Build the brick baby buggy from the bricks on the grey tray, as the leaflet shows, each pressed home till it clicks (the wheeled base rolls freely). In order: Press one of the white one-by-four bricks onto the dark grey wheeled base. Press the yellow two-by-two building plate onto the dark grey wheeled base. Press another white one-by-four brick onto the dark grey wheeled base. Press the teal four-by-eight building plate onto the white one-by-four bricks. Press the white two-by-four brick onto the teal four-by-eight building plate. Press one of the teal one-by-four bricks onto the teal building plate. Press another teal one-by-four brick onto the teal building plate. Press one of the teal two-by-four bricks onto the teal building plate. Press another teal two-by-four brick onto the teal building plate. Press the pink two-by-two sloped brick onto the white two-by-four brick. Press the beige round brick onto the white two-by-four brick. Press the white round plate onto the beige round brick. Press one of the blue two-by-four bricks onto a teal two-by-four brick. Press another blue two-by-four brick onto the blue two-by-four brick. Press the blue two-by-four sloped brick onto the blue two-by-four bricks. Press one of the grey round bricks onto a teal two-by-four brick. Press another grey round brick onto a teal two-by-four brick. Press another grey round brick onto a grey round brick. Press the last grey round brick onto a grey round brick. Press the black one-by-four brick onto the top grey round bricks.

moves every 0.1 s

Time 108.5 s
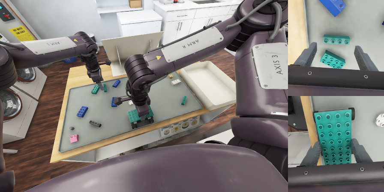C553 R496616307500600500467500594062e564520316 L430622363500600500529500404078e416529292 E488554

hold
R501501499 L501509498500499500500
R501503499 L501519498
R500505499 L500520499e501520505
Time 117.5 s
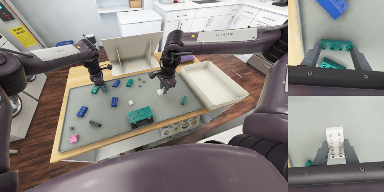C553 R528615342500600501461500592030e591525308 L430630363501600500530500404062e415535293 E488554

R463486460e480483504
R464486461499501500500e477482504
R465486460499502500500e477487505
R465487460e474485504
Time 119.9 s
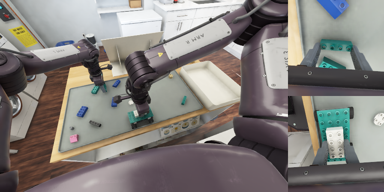C553 R496614307500600500467500594030e564515314 L430630363500600500530500404062e415535293 E488554

R500505499
hold
hold
hold
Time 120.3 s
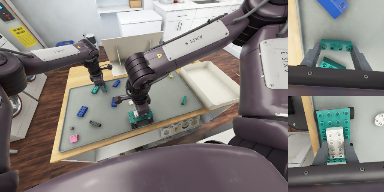C553 R496615307500600500467500594030e564516314 L430630363501600500530500404062e415535293 E488554

R500506499
R500511500
R501514500
R501515500
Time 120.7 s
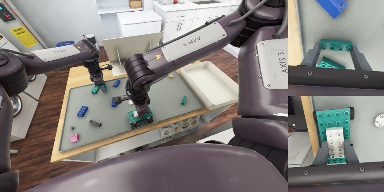C553 R495616308500600500467499594030e563517316 L430630364500600500530500405062e415536294 E488554

R502515500
hold
R503511500
R503508500
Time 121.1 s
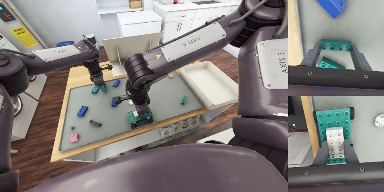C553 R495616308500600500467499594030e563517316 L430630364500600500530500405062e416536294 E488554

hold
hold
hold
R501507500500500499516
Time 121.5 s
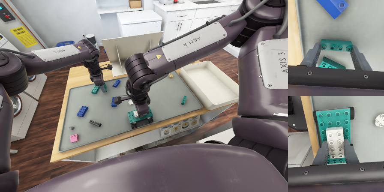C553 R496615308500600500467500594030e564517316 L430630364500600500530500405062e415536294 E488554

hold
hold
R501505499500500500500
R501502499
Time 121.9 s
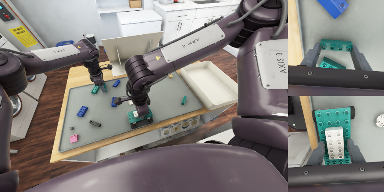C553 R496617307500600500467500594046e563517315 L430630363501600500530500404062e415535293 E488554

hold
R501494499500496500500 L502496497
R503481499500489500500e505486492 L505489495
R513473504501484500532 L512482490500504501500
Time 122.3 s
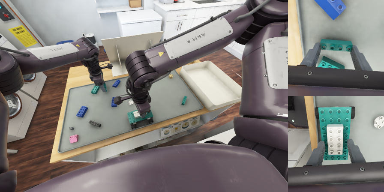C553 R497612307500600500457500590046e565515313 L432627362500600500529500404062e415534292 E488554

R529476510501482500500 L520480483500512501500
R543488515500482500500 L526483479500517500500
R550501518500483500500 L529487479500518500500
R551510519500483500500e544509485 L528491478500518500500
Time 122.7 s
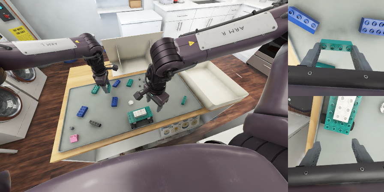C553 R516608315500600500434500575072e583513307 L443620354500600501504501400062e412527289 E488554

R550513519500482500500e540510483 L528492477499518500500
R548512518500482499500 L528491477499518500500
R548511519501482499500 L529490478500518500500
R549511520501482499500 L529490478500518499500
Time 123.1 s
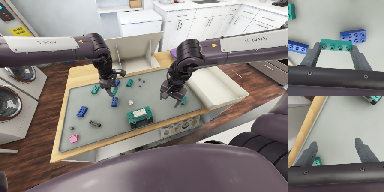C553 R537614323500600500416500555078e600519298 L455616344500600500476500403062e412522288 E488554

R549511519500482500500 L529491477500518499500
R548510518500483500500e526515479 L528492477500518500500
R548510518501483499500 L528492477500518500500
R543508517501482499500e517519486 L528492477499518500500e512490501
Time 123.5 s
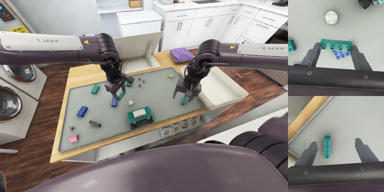C553 R559619332499600500405499531078e613527288 L468613334500600501450500413062e414518287 E488554

R533507513501482499500e512517490 L527491478499518500500e514489501
R521505508501474499500 L527492478500518500500
R509501503501460499500 L527492478500518500500
R501499500500450499500 L527492477500518500500
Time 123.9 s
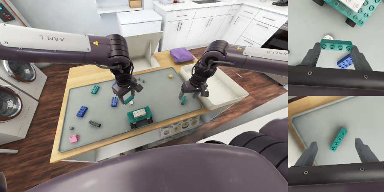C553 R566621335500600500402500482078e617532285 L480609325499600500428500430062e420514287 E488554

R499499500500447499500 L527491477500518499500
R499500500500447500500 L525493478500518499500
R500500499500446500500 L522495481500518500500
R500500498500459500500 L516498486500518500500
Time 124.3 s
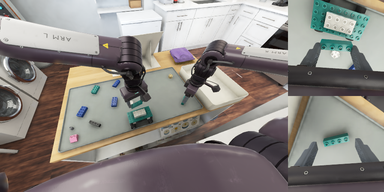C553 R567621335500600500444500417078e616532285 L491607316500600500412500453062e426511287 E488554

R499499498500481500500 L508502492499518500500e510496500
R499499499500495500500 L502504496499513500500
L500504498500506499500
L499503499
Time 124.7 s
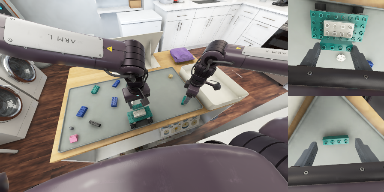C553 R567621335500600500453500412078e616532285 L492608315500600500405500468062e428510287 E488554

hold
hold
hold
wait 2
R498499498 L498499499
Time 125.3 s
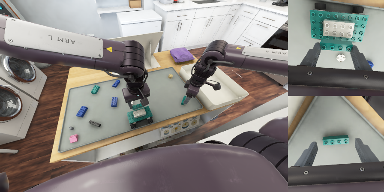C553 R567621335500600500452500412078e616532285 L492609315500600500405500467062e428510287 E488554

hold
hold
hold
R499509500 L499506498
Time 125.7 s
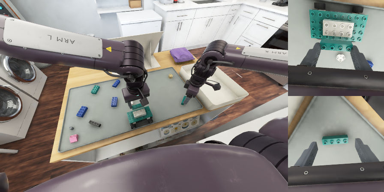C553 R566622335500600500452500412078e616532285 L492609315500600500405500467062e428510287 E488554

R499519501e499511507 L499512497
R499520501e499514507 L499512497
R499515500500501500500e500512505 L500508496
R499507499e500507503 L500506496
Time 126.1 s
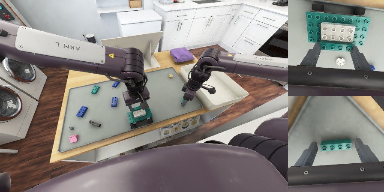C553 R566630335500600499452500412078e616537287 L492614314500600500405500467062e428513289 E488554

Re500501501 L500506496
R499499499501500500500
L499501498
L499501498500500500500
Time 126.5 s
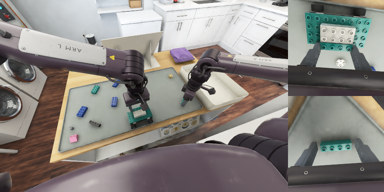C553 R566630336500600500452500412078e616537287 L492615314500600500406500467062e428513289 E488554

hold
R500499499500500500460 L499502498
R500499499500500500460 L499505498
R499499499500500500460 L499508498
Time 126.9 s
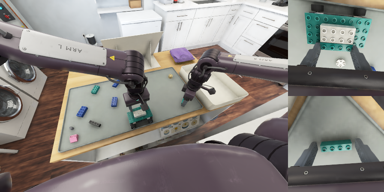C553 R566630336500600500452500412071e616537288 L492615314500600500406500467062e428513290 E488554

R499499499 L499510498
R499499499500500500460 L499510498
R499499499500500500490
R499499500500500500490
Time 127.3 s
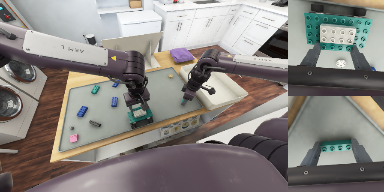C553 R566630336500600500452500412062e616537288 L492616315500600500406500467062e429514290 E488554

R499499500500500500490 L498507498
L498503498
R500499499
hold
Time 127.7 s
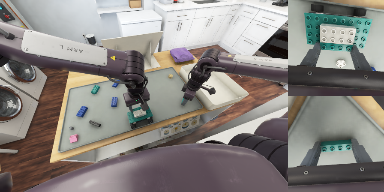C553 R566630336500600500452500412062e616537288 L492615314500600500406500467062e428514290 E488554

hold
hold
hold
hold
L499503498500500500516
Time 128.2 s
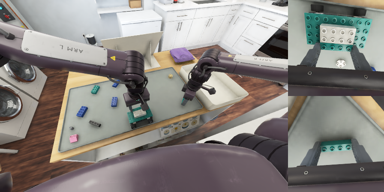C553 R566630336500600500452500412062e616537287 L492615314500600500406500467062e428514290 E488554

hold
hold
hold
hold
hold
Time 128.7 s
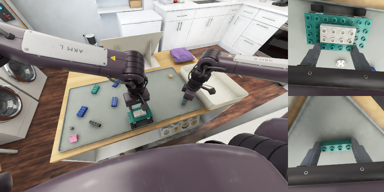C553 R566630336500600500452500412062e616537287 L492615314500600500406500467063e428514290 E488554

hold
L499501499
R499499499
hold
R495495496 L499492499
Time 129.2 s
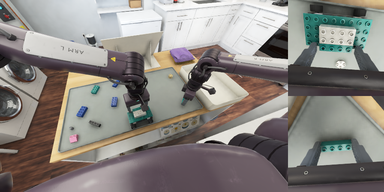C553 R566630336500600500452500412062e616537287 L492616314500600500406500467078e428514290 E488554

R489487492 L499480500
R478481487500503500500 L491473505500496500500
R465480482500508500500 L477475512500489500500
R457480478500511499500e481482519 L466484520500484500500e481494490
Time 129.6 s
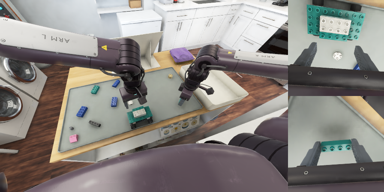C553 R556623331500600500447500415062e614534290 L487607317500600500408500460078e423510286 E488554

R453480477500511500500e478479520 L460496524500483500500
R453481477500512500500 L458504524500482500500
R455482475499512500500 L459509523500482500500
R456483474499512501500e469478518 L459511521501483501500
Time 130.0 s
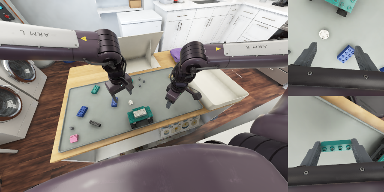C553 R537615321501600501433501426062e604526299 L470607328500600500423500437078e415512284 E488554

R458482474500512501500e467473514 L458511521501483501500
R458482474500512501500e465477514 L458509522500483500500
R457483474500512501500e463482514 L458509522500483500500
R457484475499512500500 L459510522501482500500
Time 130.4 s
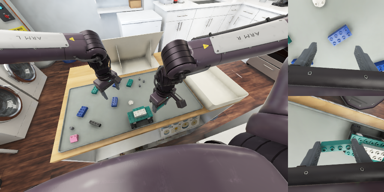C553 R518607310500600501420501440062e588515305 L452612338500600499442499419078e409516283 E488554

R456485475499512500500 L459510523501482500500
R459491477500512500500 L459510523500483500500
R467499481500512501500 L459511524500483500500
R478505487500512501500 L460511524501483501500
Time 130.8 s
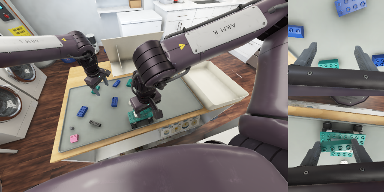C553 R501604301500600500411501455062e571511311 L434617350501600499466500406078e406522284 E488554

R490511493500512501500 L461510523501483501500
R498511498500510501500 L465508519501486500500
R501508499 L472506515
R501504499 L482503509500499501500
